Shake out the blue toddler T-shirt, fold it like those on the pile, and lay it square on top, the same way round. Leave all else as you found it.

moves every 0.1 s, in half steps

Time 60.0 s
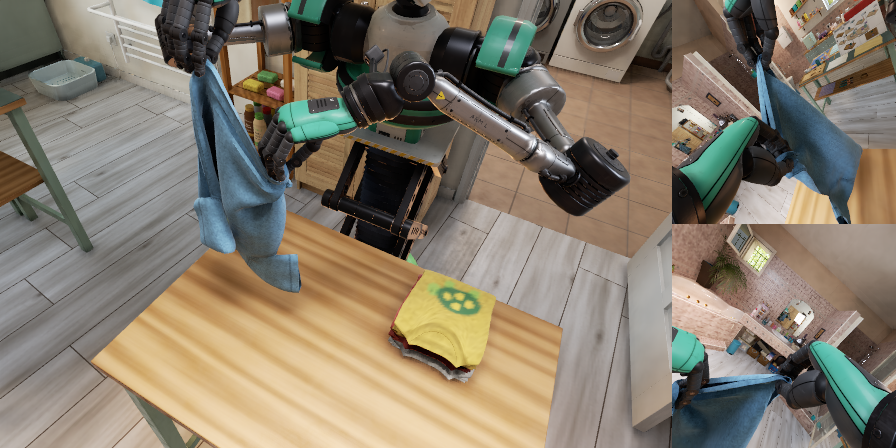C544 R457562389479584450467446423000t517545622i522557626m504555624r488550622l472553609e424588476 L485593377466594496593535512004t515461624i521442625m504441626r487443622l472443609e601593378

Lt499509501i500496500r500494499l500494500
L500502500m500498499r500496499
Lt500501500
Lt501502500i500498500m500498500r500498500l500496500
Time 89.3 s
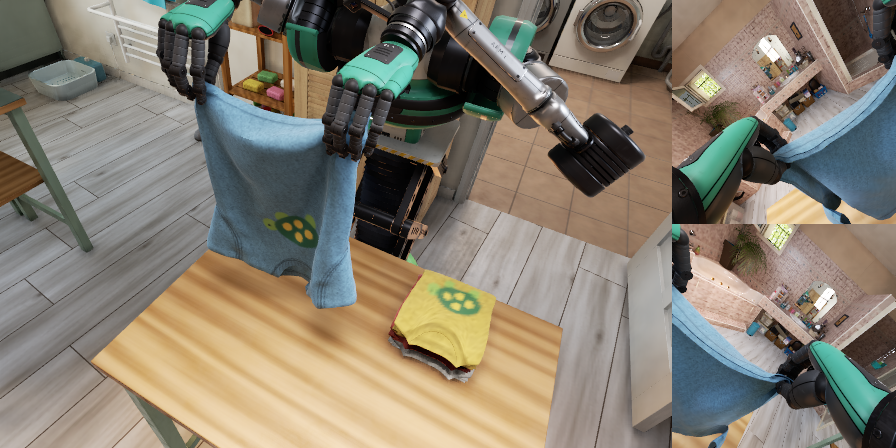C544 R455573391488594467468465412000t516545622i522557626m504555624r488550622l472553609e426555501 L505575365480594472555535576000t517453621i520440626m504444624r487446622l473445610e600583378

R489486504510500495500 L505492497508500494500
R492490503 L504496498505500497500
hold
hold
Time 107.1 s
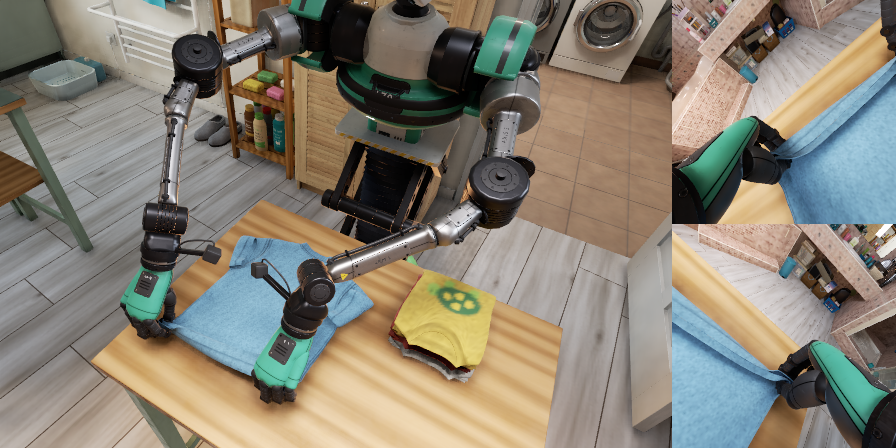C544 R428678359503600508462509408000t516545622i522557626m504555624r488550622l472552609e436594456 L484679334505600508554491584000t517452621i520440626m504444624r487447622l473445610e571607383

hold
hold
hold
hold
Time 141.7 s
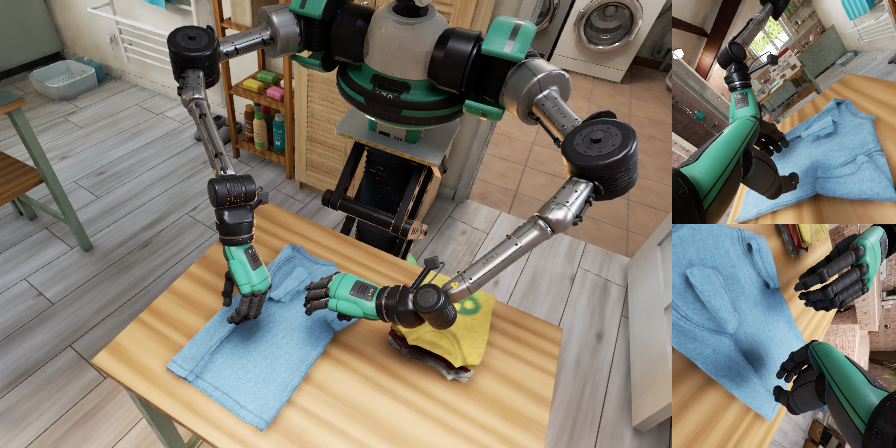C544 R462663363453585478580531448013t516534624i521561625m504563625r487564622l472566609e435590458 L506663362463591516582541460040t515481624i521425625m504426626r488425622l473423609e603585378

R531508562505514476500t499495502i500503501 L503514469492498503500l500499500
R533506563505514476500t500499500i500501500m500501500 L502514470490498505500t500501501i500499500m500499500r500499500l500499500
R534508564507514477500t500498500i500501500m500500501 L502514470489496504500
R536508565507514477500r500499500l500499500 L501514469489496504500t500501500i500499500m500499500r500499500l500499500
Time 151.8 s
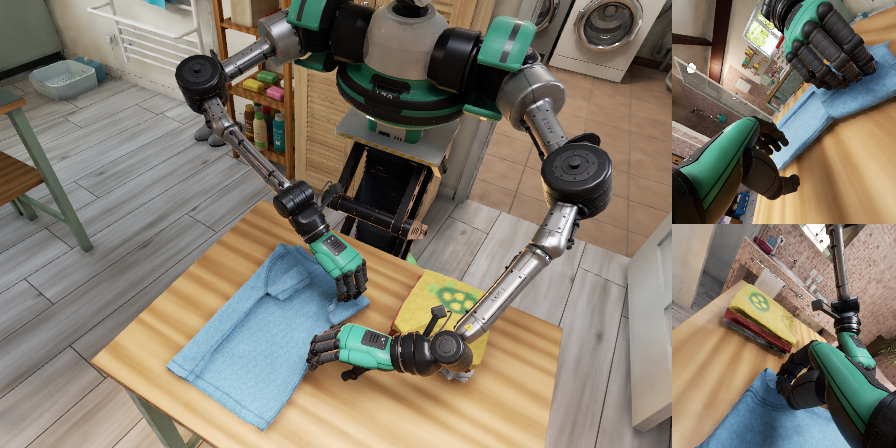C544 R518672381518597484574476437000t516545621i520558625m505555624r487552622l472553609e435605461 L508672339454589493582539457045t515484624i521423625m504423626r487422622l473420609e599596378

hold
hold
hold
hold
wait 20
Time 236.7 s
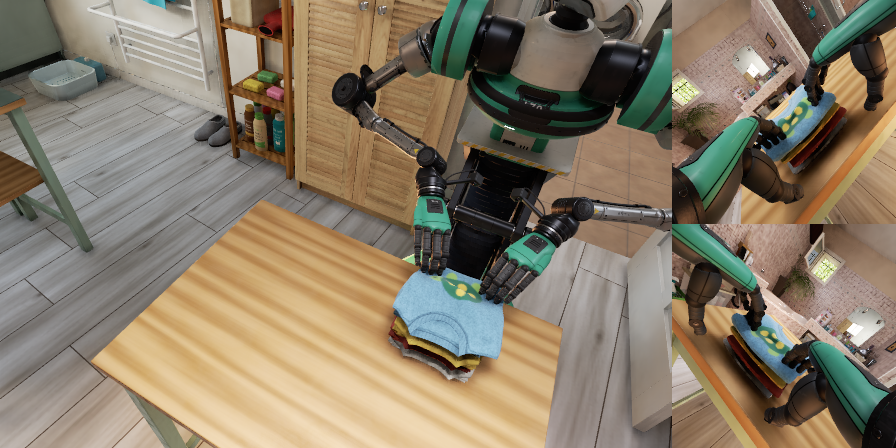C544 R563669399497591459493459409072t515504625i521591625m504591625r487590622l472592608e521634514 L593669382469591474570541559073t515497625i521409625m504409625r487409621l473409609e711638415

R502478501i500499500m500498500l500499501 L503474500t500499500i500502500m500502500r500501500
R497460497502498501500t500504500i500497500r500495500l500495501 L502460494500502500500t500496500i500503500r500506500l500503501
R491446495502494501500t500501500i500498500m500498500r500499500 L502448489500504500500t500499500i500502500m500502500r500502500l500502501
R484436491500490500500t500503500i500496500m500495500r500496500 L503438481500510500500t500496500i500504500m500504500r500504500l500502500
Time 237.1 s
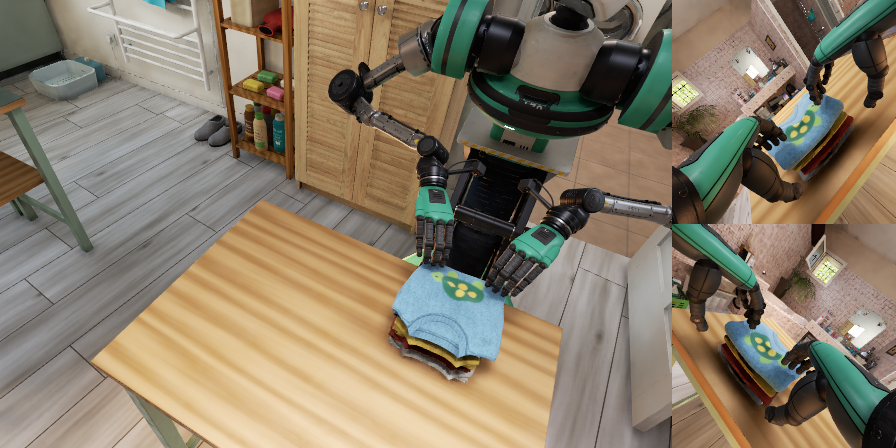C544 R562660398498591460496460409068t515506625i521588625m504589625r487588622l473585610e518631512 L594660381468591475571541557068t515495625i521412625m504411625r487413621l473412609e712635412

R477436490500486500500i500498500m500499500r500496500l500499499 L504436477500516500500i500502500m500501500r500504500l500503500
R482456493500488500500t500511500i500494500m500497500l500501499 L503456481t500487500i500507500m500503500l500503500
Rt500502500i500499500r500500499l499504499 Lt500499500i500501500r501500500l499499500
Rt500507500i500495500m500496500r500501500 Lt500493500i500505500m500504500r500498500
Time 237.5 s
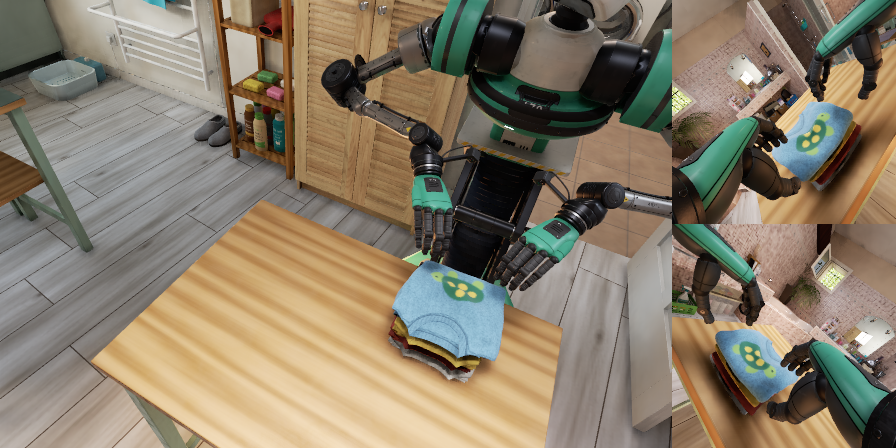C544 R559653397500591460502460409059t515512625i521584625m504586625r487585622l473584611e513624511 L594653378467591477575540552057t515488625i521416625m504414625r488415621l472413609e713629406

Rt500496500i500501500m500499500 Lt500505500i500498500m500501500l500498500
R497500500500498500500l500501499 L501500498500502500500
R480500493498488499500l500501499 L507500480499512502500
R459502486497478500500t500499499l500502499 L516500461497524503500t500501500r500501500l500501500
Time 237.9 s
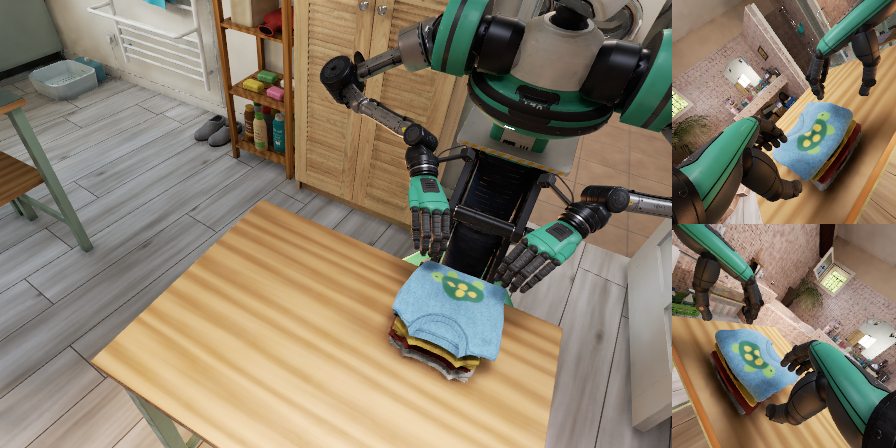C544 R557653396503591459507459409061t515509625i521585625m504585625r487586622l473583611e512623512 L595653376465591478577541548061t515491625i521415625m504415625r487414621l473412609e715628405

R449504482496472499500l499503499 L522502450497530503500
R449506482496470499500l499504499 L522506450499532504500
R451506484494470498500 L519508450499532504500
R453504483494472498500m500499500r500499500 L517508453499530504500i500501500m500501500
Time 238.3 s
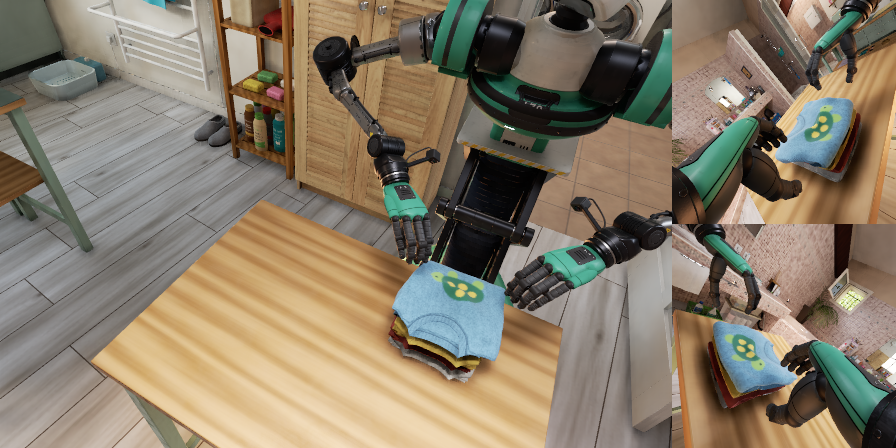C544 R547654392512590458525456414061t515509624i521585625m504585625r487586622l473585610e506611512 L599655366459590486585544529061t515491625i521415625m504415625r487415621l473413609e721613400

R461504484496476499500 L513506461500524506500t500497500i500502500
R465506485497482497500l499503499 L512506468500520506500t500500499i500501500
R472506486497484497500 L509506474499518504500
R474508488498484499500i500499500 L508508475499516502500e492494491
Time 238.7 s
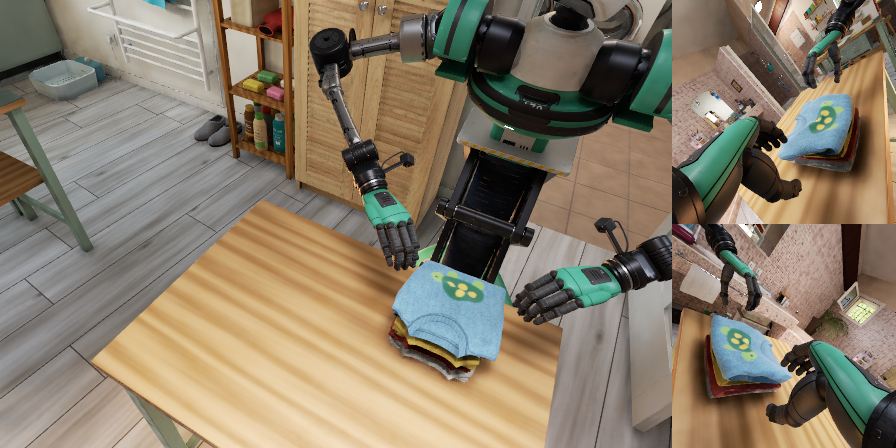C544 R540656389519589457536454419061t515509624i521585625m504584625r487585622l473585610e504605509 L601656360454589491587546516059t515490624i521416625m504416625r487415621l473413609e720605396

R478508489496482499500 L506512481500518503500t500501500e490512496
R478510489496482499500 L504512480500518503500e487524499
R478510489497482497500e507526482 L504510480500520506500e484530500
R478512489497482497500e506524478 L504510477499518504500e481530497
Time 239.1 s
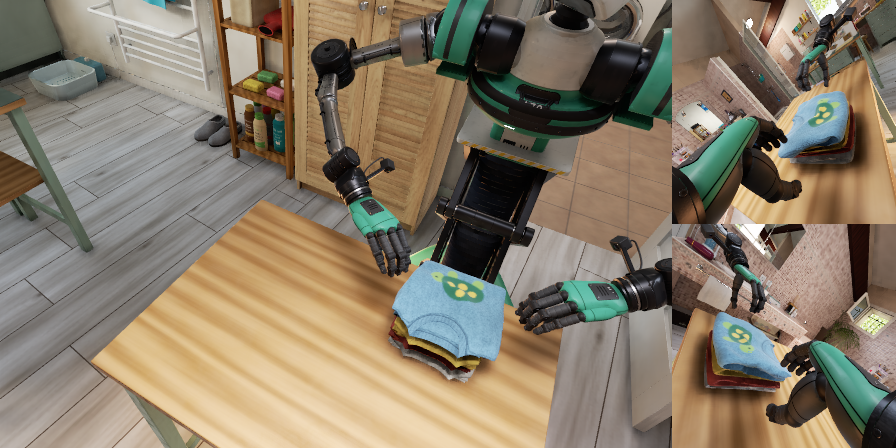C544 R536658387525587459545451425060t515509624i521584625m504584625r487585622l473585610e505610506 L602658356451587498587549505060t515491624i521416625m504416625r487415621l473413609e718609395

R479514487496482499500 L503514479499518504500
R481518489497482497500 L501518480500518503500
R479516490497482497500 L503518479502518504500
R479520490497482497500 L504522477500520506500
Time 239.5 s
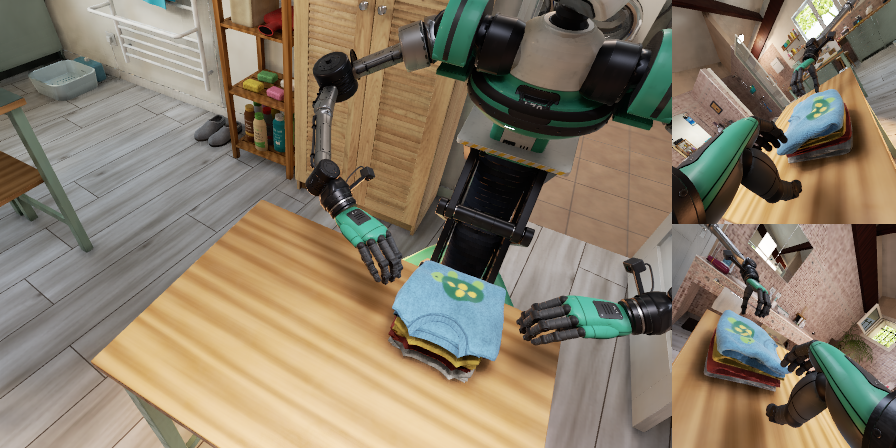C544 R532661385532586460554449433060t515509624i521584625m504584625r487585622l473585610e507616500 L602662351449586504586551494060t515491624i521416625m504416625r487415621l473413609e713615394

R481526489497480497500 L504528477500522506500
R486530488497480497500 L499530483502522504500
R494532489497482497500 L492532491500518503500
R501528493498488499500 L490528496500512503500
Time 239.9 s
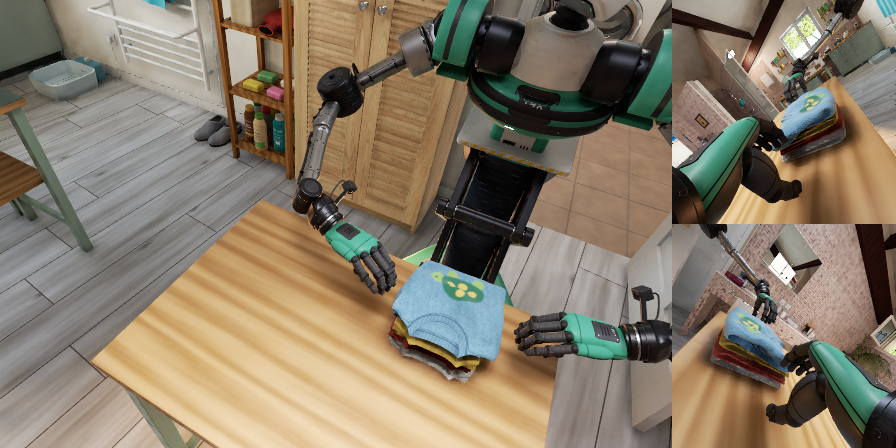C544 R530667382539584463561446442060t515509624i521584625m504584625r487585622l473585610e510621492 L602668349447584512582554482060t515491624i521416625m504416625r487415621l473413609e704622393

R505522494498492499500 L490522499499508502500
R507512492 L490514502500504500500
R509504492500498500500 L488508505500502500500
R511500494 L488502508
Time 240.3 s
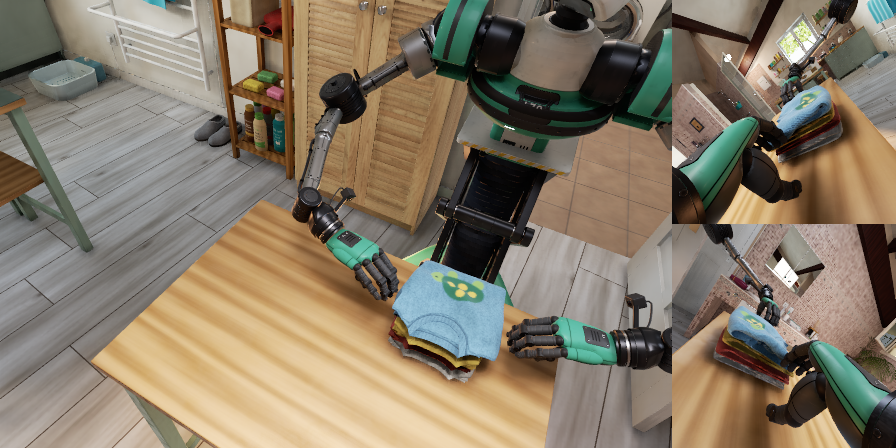C544 R532670381540584463562445444060t515509624i521584625m504584625r487585622l473585610e512623489 L599671349447584513581555479060t515491624i521416625m504416625r487415621l473413609e700624392

R515500492 L484498510
R519500490 L481498513
R520500489 L477498512
R520500489 L477500512e491498495
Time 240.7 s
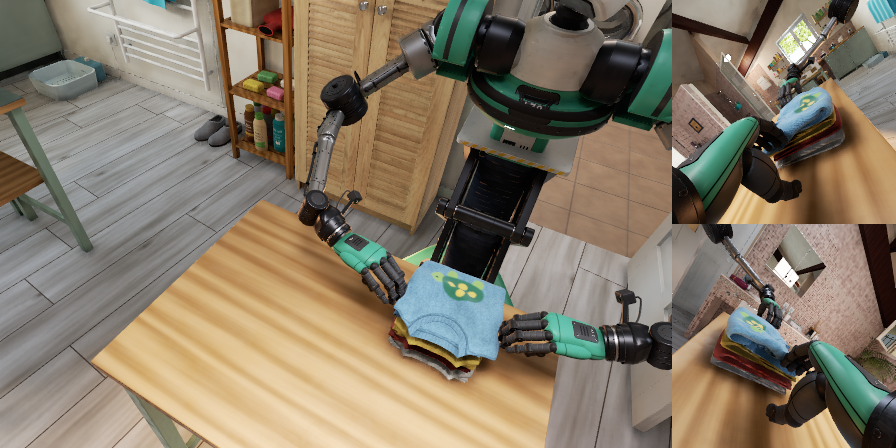C544 R535670379540584464562446444060t515509624i521584625m504584625r487585622l473585610e513624487 L595671352447584514581555479060t515491624i521416625m504416625r487415621l473413609e699625392

R523500488 L474500512
R519500490 L479500509
hold
L499498502
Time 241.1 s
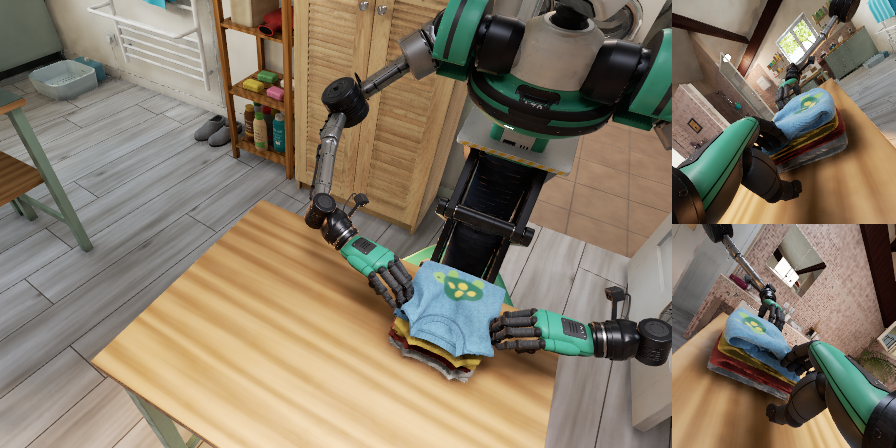C544 R538670377540584464562446444060t515509624i521584625m504584625r487585622l473585610e514625486 L592671353447584513581555479060t515491624i521416625m504416625r487415621l473413609e697625391

hold
hold
R499498502
R492500506 L507500495
R484502510 L515500492
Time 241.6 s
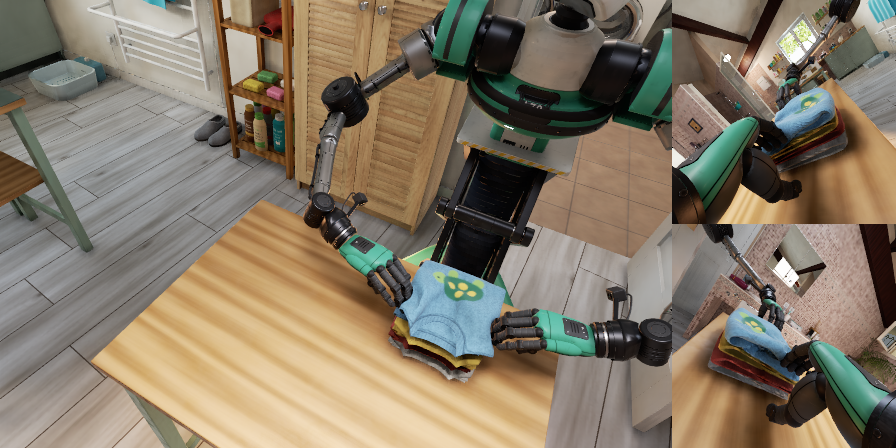C544 R537670378540584464562446444060t515509624i521584625m504584625r487585622l473585610e513625486 L593671352447584513581555479060t515491624i521416625m504416625r487415621l473413609e697625391

R478502510e493492505 L523498488
R475498513i500501500m500501500r500501500l500503499 L526496488i500499500m500499500
R473494516 L532494485
R469490521502502501500t500498500i500502500m500502500r500502500 L536490483500498497500t500502500i500498500m500498500r500498500l500498500
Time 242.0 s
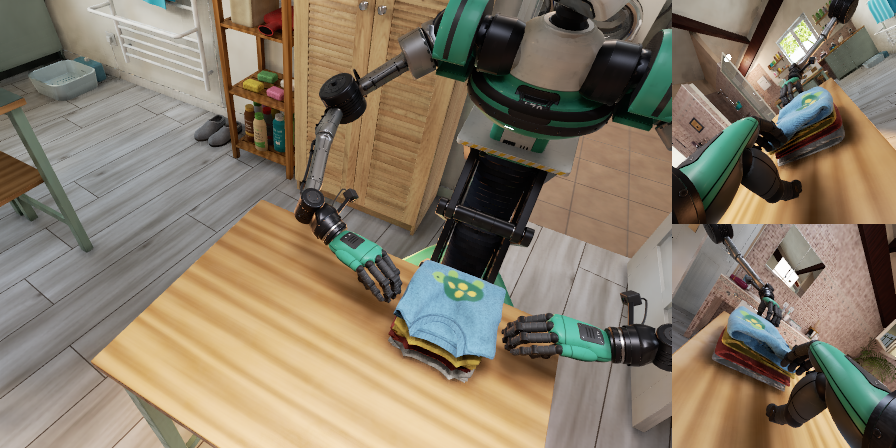C544 R532670381540584463562446444061t515509624i521585625m504585625r487585622l473585610e512623488 L598670350447584513581554480061t515491624i521415625m504415625r487415621l473413609e700624392

R466482524502504501500 L540482484500496497500i500498500
R464474527502506501500i500502500m500502500r500502500l499504499 L542474486500494497500t500502500i500498500m500498500r500498500l500498500
R465466528503508503500t500498500i500502500m500502500r500502500l499505499 L543464487500492497500t500502500i500498500m500498500r500498500
R470458532503508503500i500502500 L540454490498492496500t500502500i500498500m500498500r500498500l500499500e543462505
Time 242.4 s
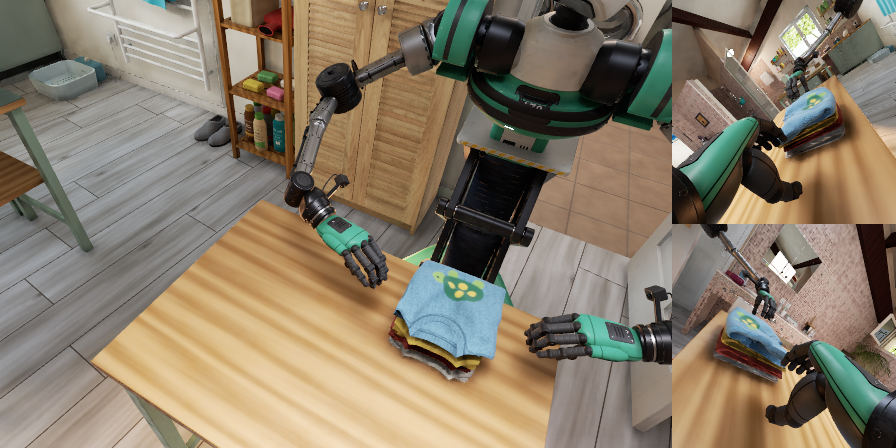C544 R525664386537585463560448440065t515507624i521587625m504587625r487588622l473588610e509620494 L607664347449585510584552484065t515493624i521413625m504413625r487412621l473411609e706620393

R474444536503510503500t500497500i500503500m500503500r500503500l500504499 L538442493500490494500t500503500i500497500m500497500r500497500l500497499e546454505
R479438537503510503500m500502500 L534438498500490494500r500498500e544454507
R488458524503506503500 L521458500e529470506
L507482501
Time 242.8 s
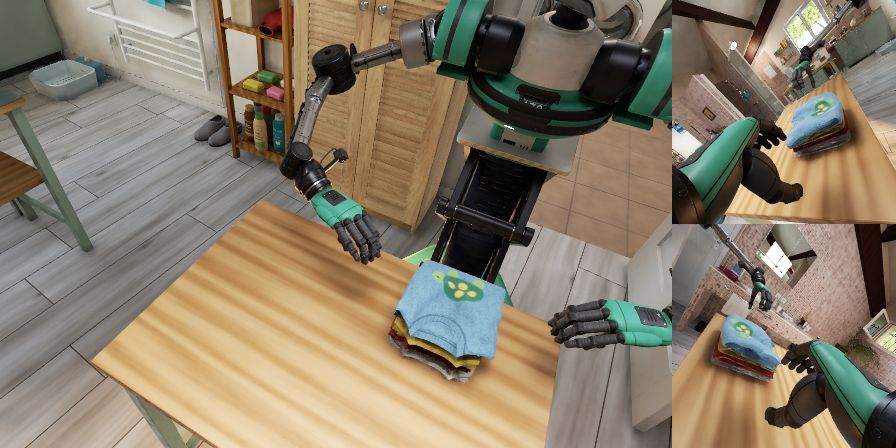C544 R521654392533587463558450435070t515505624i521589625m504589625r487590622l473591608e506612503 L613654346451587507586550488070t515496624i521411625m504411625r487410621l473408608e715612394

R498498499
hold
hold
hold
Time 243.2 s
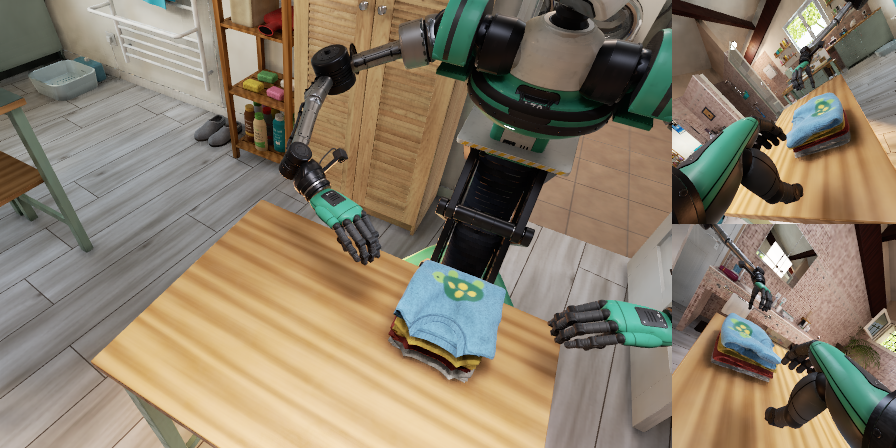C544 R521654392533587463558450435070t515505624i521589625m504589625r487590622l473592608e506612503 L613655346451587508586550488070t515496624i521411625m504411625r487410621l473408608e715612394

hold
hold
hold
R499478513500504500500t500495500i500504500m500505500r500504500l500504499 L509478502500496500500t500504500i500496500m500496500r500496500l500497499
R499454528502508501500t500498500i500502500m500502500r500501500l500501499 L517454504498492499500t500502500i500498500m500498500r500498500l500498499
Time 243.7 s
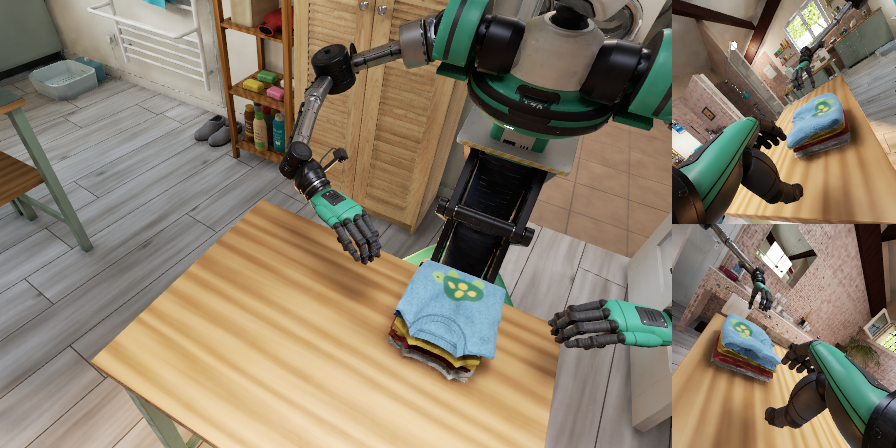C544 R521653393533587463557450435071t515504624i521590626m504590625r487591622l472592608e506611505 L613653346451587507586550488071t515496624i521410625m504410625r487410622l473408608e716611394

R498442533502510501500t500493500i500507500m500507500r500506500l500505498 L522440508500490497500t500507500i500493500m500493500r500493500l500494497
R498446530502510501500t500498500i500502500m500501500r500502500l500502499 L519442511500490497500t500502500i500498500m500498500r500498500l500498499
R498448527502510501500t500493500i500506500m500507500r500507500l499507497 L521442510500490497500t500507500i500493500m500493500r500493500l500494498
R499446526502510501500t500498500i500501500m500502500r500502499l500503499 L523442510500490497500t500502500i500498500m500498500r500498500l500498500
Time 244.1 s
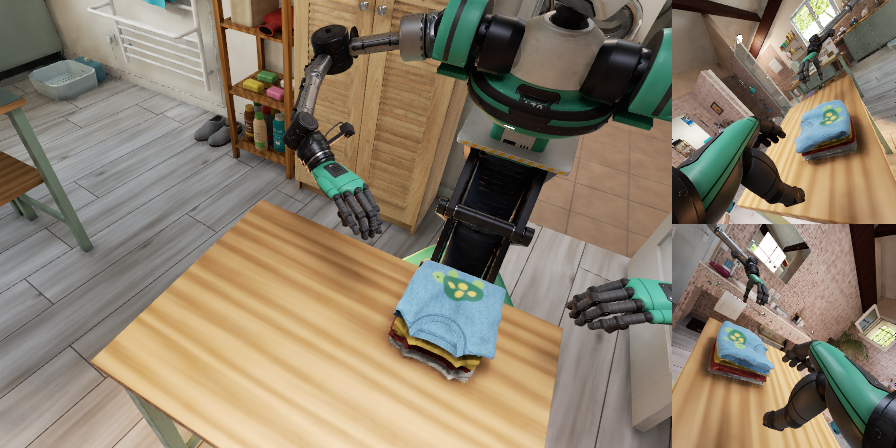C544 R520642399529587461553452430082t515498624i521595626m504595625r487596622l473595607e504602514 L617641348452588503588548494082t515502624i521404626m504405625r487404622l472403606e723602397

R499444528502508501500t500493500i500507500m500507500r500507499l500506497 L523440510501490498500t500507500i500494500m500493500r500492500l500495498
R498444527502508501500t500492499i500508499m500509500r500508500l500507496 L523444510501492498500t501508499i500492499m500491500r500493500l500494497
R498464517r500509500 L515464505r500493500
R500486506 L506486502500498500500r500496500
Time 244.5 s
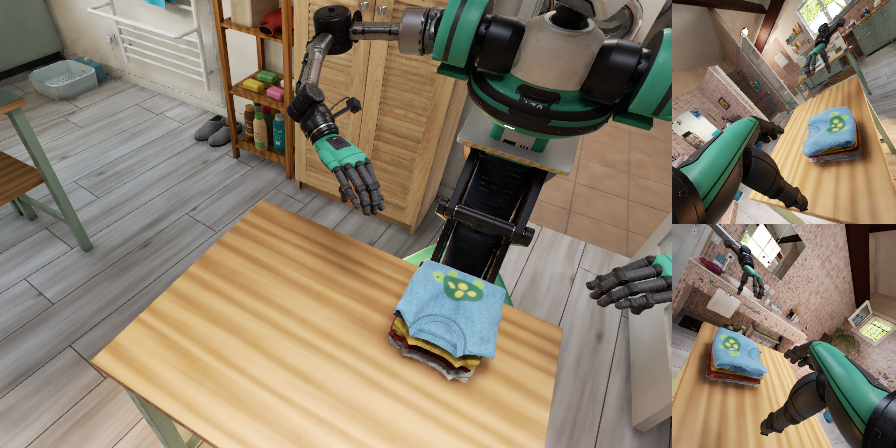C544 R519632404526588460549453427096t515489623i521605625m504605626r487605622l473601604e504594521 L622631349453588500588547500096t515511624i521395625m504395626r487395622l472397603e728594401

R500498500501500498500
Ri500501500
Lt500501500
hold
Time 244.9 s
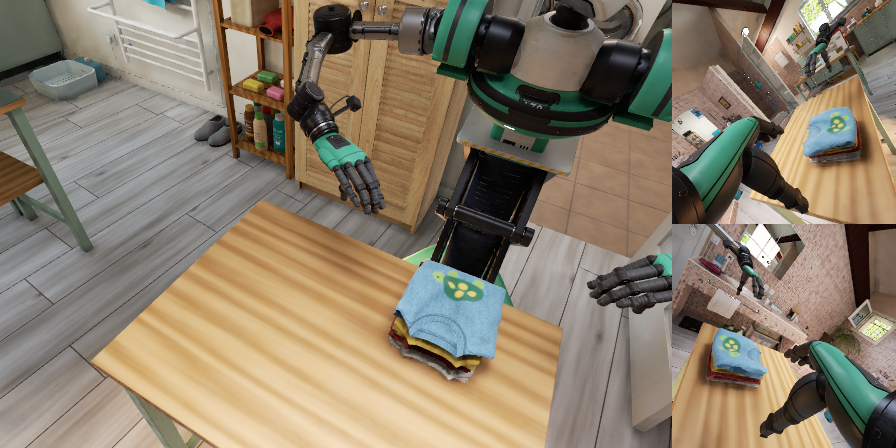C544 R519632404526588461549453427096t515488623i521605624m504606625r487607622l473602604e504594521 L622631349453588500588547500096t515512623i521396625m504394626r487393622l472395602e728594401

hold
hold
hold
hold
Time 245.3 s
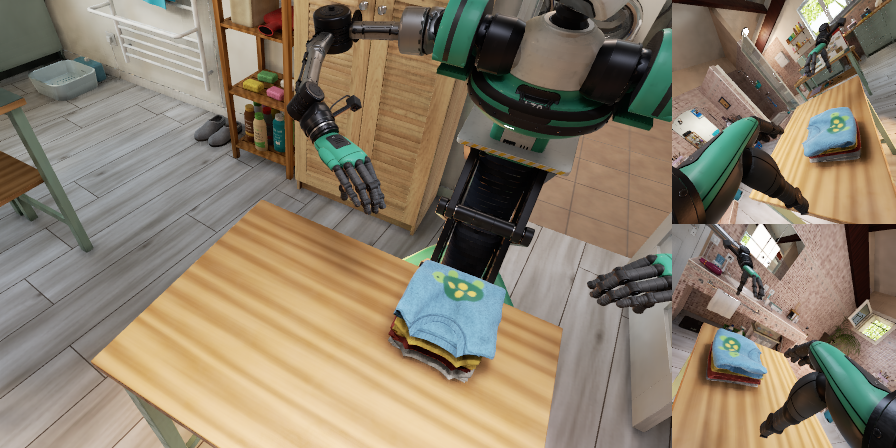C544 R519632404526588461549453427096t515488623i521605624m504606625r487607622l473602604e504594521 L622631349453588500588547500096t515512623i521396625m504394626r487393622l472395602e728594401

hold
hold
hold
hold
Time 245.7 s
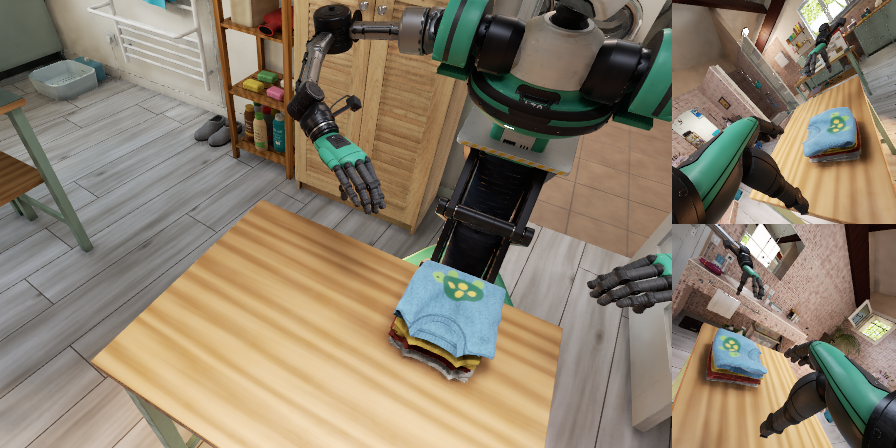C544 R519632404526588461549453427096t515488623i521605624m504606625r487607622l473602604e505594521 L622631349453588500588547500096t515512623i521396625m504394626r487393622l472395602e728594401

hold
R500500500
done
